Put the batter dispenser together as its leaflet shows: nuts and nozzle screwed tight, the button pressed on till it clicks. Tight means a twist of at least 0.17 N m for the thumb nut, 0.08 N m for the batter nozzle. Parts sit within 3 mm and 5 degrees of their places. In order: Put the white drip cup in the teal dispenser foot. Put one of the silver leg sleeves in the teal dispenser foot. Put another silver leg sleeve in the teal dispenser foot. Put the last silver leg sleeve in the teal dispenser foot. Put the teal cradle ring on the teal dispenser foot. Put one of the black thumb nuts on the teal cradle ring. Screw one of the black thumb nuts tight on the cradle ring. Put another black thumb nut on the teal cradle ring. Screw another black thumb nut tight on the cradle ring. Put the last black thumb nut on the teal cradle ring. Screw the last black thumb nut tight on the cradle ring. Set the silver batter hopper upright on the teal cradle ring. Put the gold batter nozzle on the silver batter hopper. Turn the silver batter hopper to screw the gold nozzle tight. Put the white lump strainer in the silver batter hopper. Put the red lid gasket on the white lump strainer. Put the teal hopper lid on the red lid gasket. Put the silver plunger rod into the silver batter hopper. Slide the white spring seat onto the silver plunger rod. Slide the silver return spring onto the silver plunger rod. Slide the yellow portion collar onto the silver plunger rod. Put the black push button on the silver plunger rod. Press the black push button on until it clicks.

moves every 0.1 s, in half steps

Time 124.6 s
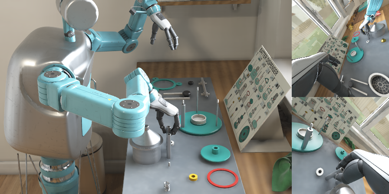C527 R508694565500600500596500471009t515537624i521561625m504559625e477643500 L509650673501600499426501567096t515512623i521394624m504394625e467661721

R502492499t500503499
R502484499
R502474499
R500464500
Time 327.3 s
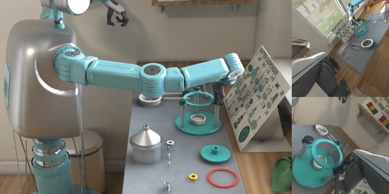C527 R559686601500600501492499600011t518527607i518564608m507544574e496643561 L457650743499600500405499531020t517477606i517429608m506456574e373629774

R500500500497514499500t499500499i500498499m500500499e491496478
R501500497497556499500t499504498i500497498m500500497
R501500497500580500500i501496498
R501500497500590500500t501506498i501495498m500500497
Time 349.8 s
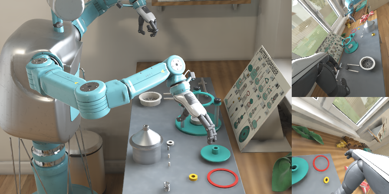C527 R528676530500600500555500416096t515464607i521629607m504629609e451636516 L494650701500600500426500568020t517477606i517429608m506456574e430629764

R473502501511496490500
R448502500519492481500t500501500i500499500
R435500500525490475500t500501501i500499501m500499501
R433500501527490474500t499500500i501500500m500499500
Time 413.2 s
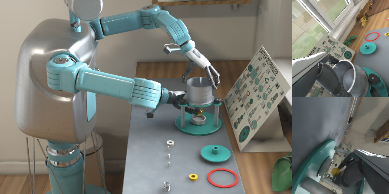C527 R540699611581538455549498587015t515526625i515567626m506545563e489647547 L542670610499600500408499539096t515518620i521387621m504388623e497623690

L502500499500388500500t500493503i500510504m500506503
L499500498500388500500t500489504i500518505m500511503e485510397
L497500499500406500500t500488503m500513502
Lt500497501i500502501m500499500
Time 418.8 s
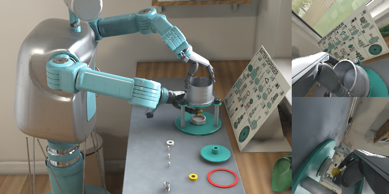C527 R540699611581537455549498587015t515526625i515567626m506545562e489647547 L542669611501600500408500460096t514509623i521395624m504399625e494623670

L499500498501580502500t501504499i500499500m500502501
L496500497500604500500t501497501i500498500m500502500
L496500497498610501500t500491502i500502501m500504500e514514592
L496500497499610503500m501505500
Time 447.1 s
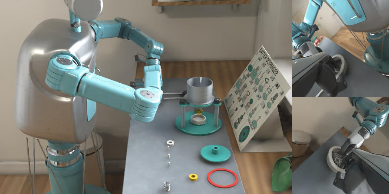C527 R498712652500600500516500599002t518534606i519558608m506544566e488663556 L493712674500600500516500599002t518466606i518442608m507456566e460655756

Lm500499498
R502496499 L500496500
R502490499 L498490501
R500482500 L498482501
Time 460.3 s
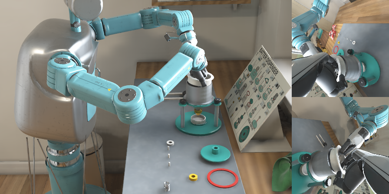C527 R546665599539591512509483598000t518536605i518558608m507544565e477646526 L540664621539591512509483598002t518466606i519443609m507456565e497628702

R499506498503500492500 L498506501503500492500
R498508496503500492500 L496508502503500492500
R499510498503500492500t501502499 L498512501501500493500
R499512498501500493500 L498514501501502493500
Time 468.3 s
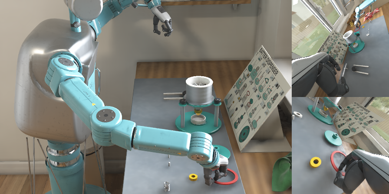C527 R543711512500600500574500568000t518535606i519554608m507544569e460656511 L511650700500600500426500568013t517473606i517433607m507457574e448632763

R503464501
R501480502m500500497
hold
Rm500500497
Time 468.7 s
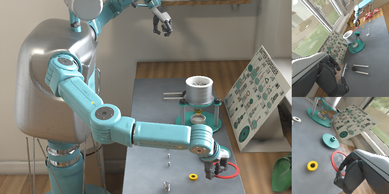C527 R543707512499600500574500568000t518535606i519554608m507544565e460654511 L511650700500600500426500568013t517473606i517433607m507457574e448632763

hold
R499496503
R498476514m500501499
R496452527
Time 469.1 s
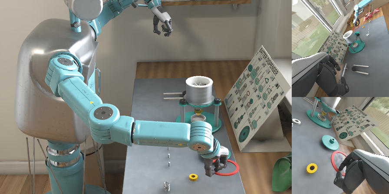C527 R543703514500600500574500568000t518535606i519554608m507544563e459653510 L511650700500600500426500568013t517473606i517433607m507457574e448632763

R495428541
R494412548
R496404552
R497404554
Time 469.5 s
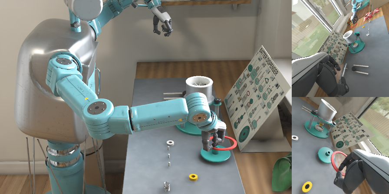C527 R542685524500600500574500568000t518535606i519554608m507545563e456648507 L511650700500600500426500568013t517473606i517433607m507457574e448632763

R496404556e504464500
R495404559
R492410567
R491424577
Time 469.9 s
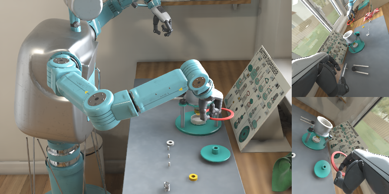C527 R541665538500600500574500568000t518535606i519554608m507545563e458641508 L511650700500600500426500568013t517473606i517433607m507457574e448632763

R490450589
R490474602
R490490607e522494516
R491498608e523494517
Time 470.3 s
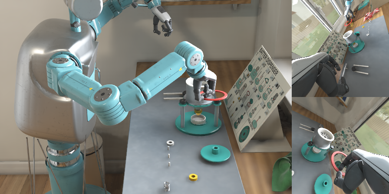C527 R539660559500600500574501568000t518535606i519554608m507545563e463638511 L511650700500600500426500568013t517473606i517433607m507457574e448632763

R490500609
R489500612
R489500612
R489500612
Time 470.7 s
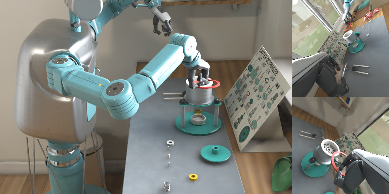C527 R536660583499600500574501568000t518535606i519554608m507545563e471638518 L511650700500600500426500568013t517473606i517433607m507457574e448632763

R489500608
R489502599e538488546
R491512573
R493520542
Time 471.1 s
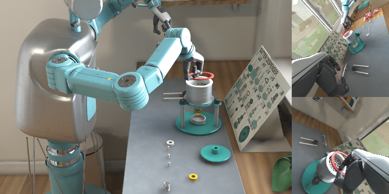C527 R534662601499600500574501568000t518535606i519554608m507545563e479636527 L511650700500600500426500568013t517473606i517433607m507457574e448631763

R498518517
hold
hold
hold
R498508501
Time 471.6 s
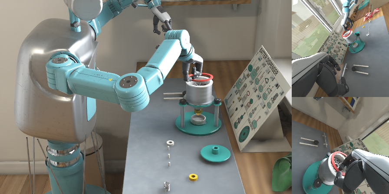C527 R534663602499600500574500568000t518535606i519554608m507545563e479637528 L511650700500600500426500568013t517473606i517433607m507457574e448632763

R498514501
R498520501t500504499
R500520500
R500514500
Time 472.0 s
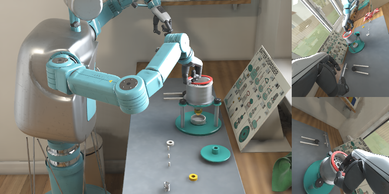C527 R534667603499600500574500568000t518535607i519554608m507545563e479639527 L511650700500600500426500568013t517473606i517433607m507457574e448632763

hold
hold
hold
R502486499
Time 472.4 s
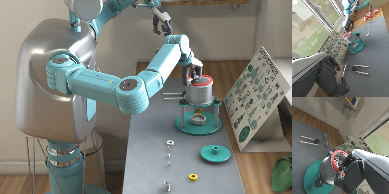C527 R534668603499600500574500568000t518535607i519554608m507545563e479639527 L511650700500600500426500568013t517473606i517433607m507457574e448632763

R500474500
R500478500
hold
hold
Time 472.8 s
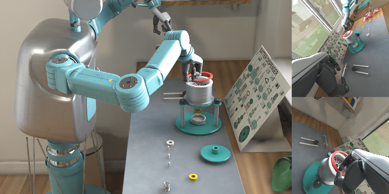C527 R534664602499600500574500568000t518535607i519554608m507545563e479638528 L511650700500600500426500568013t517473606i517433607m507457574e448632763

hold
R500508500
R501516502
R501522502
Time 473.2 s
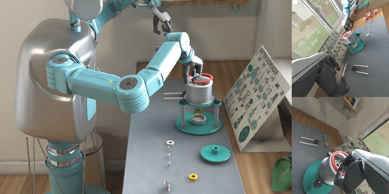C527 R534666603499600500574500568000t518535607i519554608m507545563e479639528 L511650700500600500426500568013t517473606i517433607m507457574e448632763

R501522502
hold
R500504500
hold
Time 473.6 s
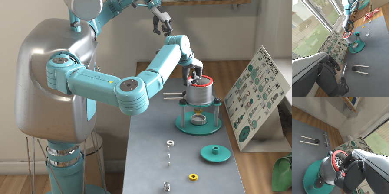C527 R534668603500600500574500568000t517535607i519554608m507545563e479640528 L511650700500600500426500568013t517473606i517433607m507457574e448632763

hold
Rt500502499i501497498
Rt500500501i500499500
Rt500499500i500501500
Rt500498500i500502500
Rt500497501i500503500
Rt500496500i499505500m500500501
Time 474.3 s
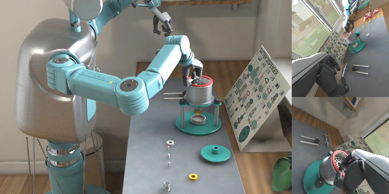C527 R534668603499600500574500568001t517534607i519556608m507545563e479640528 L511650700500600500426500568013t517473606i517433607m507457574e448632763

Rt500491500i499509500m500499505
Rm500498507
Rt500497500m500499507
Rt500502500m500500506
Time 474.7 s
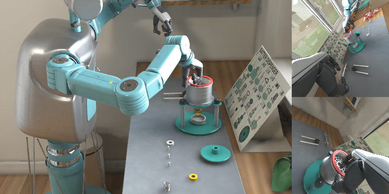C527 R534668603499600500574500568012t517526607i518564608m507543569e479640528 L511650700500600500426500568013t517473606i517433607m507457574e448632763

R500490500m500501504
R500474500
R500458500m500500502
R500452500
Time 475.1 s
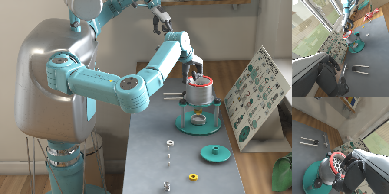C527 R534664603500600500574500568010t517529607i518565608m507544573e479638528 L511650700500600500426500568013t517473606i517433607m507457574e448632763

R498460501
hold
R500496500
hold
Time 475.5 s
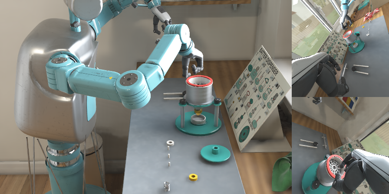C527 R534658603499600500574500568010t517529607i518565608m507543574e480635529 L511650700500600500426500568013t517473606i517433607m507457574e448632763

hold
Rt500499501i499501502
Rt501493509i499509511m499501512
Rt501481516i500525517m498510532
Rt501467515i503534513m499538546
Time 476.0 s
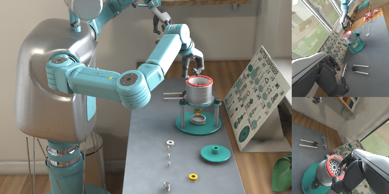C527 R534658603499600500574500568032t518517619i517583623m505547597e480635529 L511650700500600500426500568013t517473606i517433607m507457574e448632763

Rt498468508i505527505m501560537
Rt498478501i506513500m502545519
Rt497490499i504505499m501527502
Rt498495499i503504499m500512500
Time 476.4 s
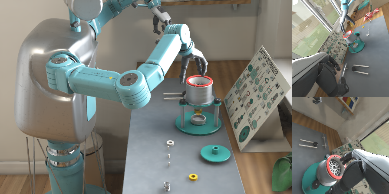C527 R534658603499600500574500568096t516489623i523603625m506600625e480635529 L511650700500600500426500568013t517473606i517433607m507457574e448632763

Rm500508500
Rt500499500
hold
hold
R508492476t500505502i500494502m500495500
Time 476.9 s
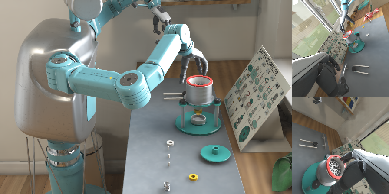C527 R534658602499600500573500568096t515488623i524606624m506606625e480635529 L511650700500600500426500568013t517473606i517433607m507457574e448632763

R515484447t500507502i500491502m500492500
R524480424t500511501i500486501m500488500e477490469
R528480411t500513500i500488500m500488500
R531484405i500491500m500488500
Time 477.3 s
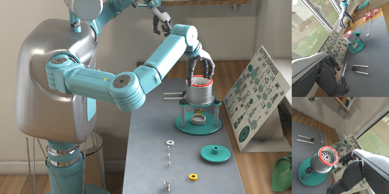C527 R539654586500600500573500568075t515501625i524590626m506592625e476634523 L511650700500600500426500568013t517473606i517433607m507457574e448632763

R533494404t500509500i500490500m500488500
R530518407t500511500i500489500m500488500
R529542413t500513500i500490500m500488500
R522568430t500511500i500496500m500495500
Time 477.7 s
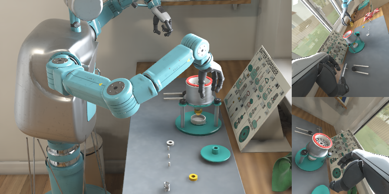C527 R546660567499600501573500568049t515514625i524579626m506578625e471637518 L511650700500600500426500568013t517473606i517433607m507457574e448632763

R515586447499500498500t500503500i500495500m500496500
R512596458t500502500e479536482
R510598463m500498500e481532485
R511598465t500507499i499496499m500496499
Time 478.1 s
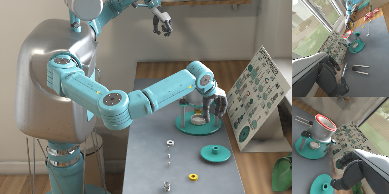C527 R548680558500600500573500568043t515517625i524575626m506575625e467645515 L511650700500600500426500568013t517473606i517433607m507457574e448632763

R511594465t500501500i500499500m500499500
R510576472i500501500
R508556480t500498500
R504530491m500501500
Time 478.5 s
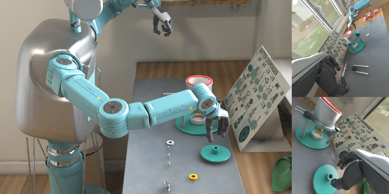C527 R550695552500600500573500568041t515519624i524575626m506574625e466651515 L511650700500600500426500568013t517473606i517433607m507457574e448632763

hold
R500500500
hold
R500504500
R501520502
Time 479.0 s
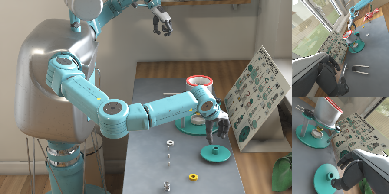C527 R550696552500600500573500568042t515518624i524575626m506575625e465652515 L511650700500600500426500568013t517473606i517433607m507457574e448632763

R499536503
R499542503
R500540500
R500536500
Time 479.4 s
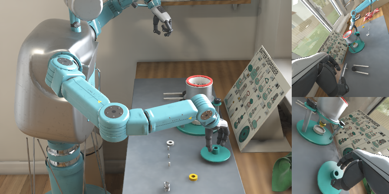C527 R550704552500600500573500568042t515518624i524575626m506575625e465655515 L511650700500600500426500568013t517473606i517433607m507457574e448632763

R500530500
R500518500
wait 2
Rt500503500i500497500m500497500
Rt500508500i500491500m500492500
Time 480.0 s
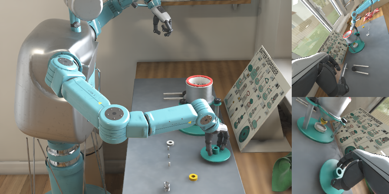C527 R550707552500600500573500568041t515519624i524575626m506575625e465657516 L511650700500600500426500568013t517473606i517433607m507457574e448632763

Rt500512500i500487500m500488500
Rt500511500i500487500m500488500
Rt500509500i500493500m500495500
Rt500499500i500498500m500499500
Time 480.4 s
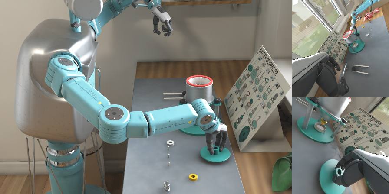C527 R550707553500600500573500568020t515528625i524563626m506564626e465657516 L511650700500600500426500568013t517473606i517433607m507457574e448632763

Rt500504498i499497498m500498498
Rt501509497i499494498m500495498
Rt501513496i499493497m500495497
R500492500i499494498m500495498
R502484499t501513497i499493498m500494498
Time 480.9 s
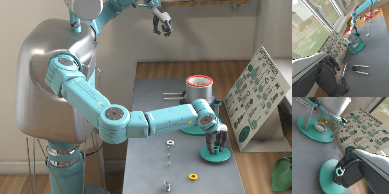C527 R550707552500600500573500568018t515529624i524562625m506563625e465657516 L511650700500600500426500568013t517473606i517433607m507457574e448632763

R502472499
R500464500
R498460501e502478495
R500464500
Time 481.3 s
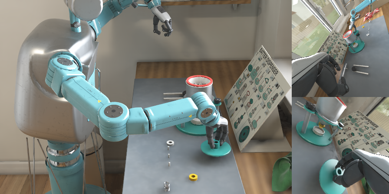C527 R550700553500600500573500568018t515529624i525562625m507563625e465654515 L511650700500600500426500568013t517473606i517433607m507457574e448632763

R500478500
R500492500
hold
hold
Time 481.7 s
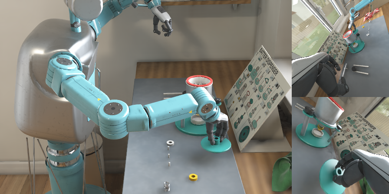C527 R550697552500600500573500568018t515529624i525562625m507563625e465653515 L511650700500600500426500568013t517473606i517433607m507457574e448632763

R500476509
R499450519
R497426529
R495414534
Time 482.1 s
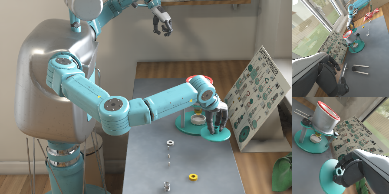C527 R550686557500600500573500568018t515529624i525562625m507563625e467650515 L511650700500600500426500568013t517473606i517433607m507457574e448632763

R494404537
R492400536e516454510
R490400541
R490404546
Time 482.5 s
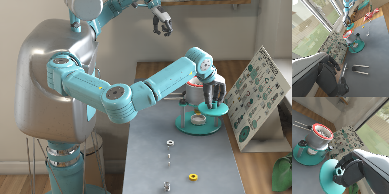C527 R548665565500600500573500568018t515529624i525562625m507563625e470641517 L511650700500600500426500568013t517473606i517433607m507457574e448632763

R491416561
R492432574
R488460590
R486484598
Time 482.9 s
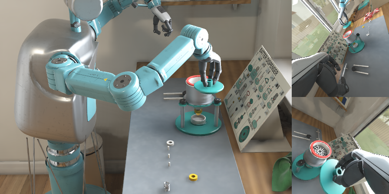C527 R546653582500600500573500568018t515529624i525562625m507563625e476634524 L511650700500600500426500568013t517473606i517433607m507457574e448632763

R486498602502500499500e526488536
R487500604
R486500602t502513496i498493498
R486504593
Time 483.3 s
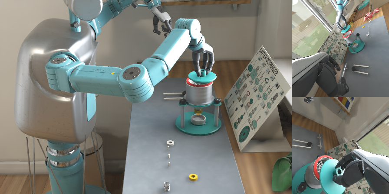C527 R543653604500600500573499568018t516529624i524562626m507563625e482632533 L511650700500600500426500568013t517473606i517433607m507457574e448632763

R490514566
R494522537
R498518513
R499508503
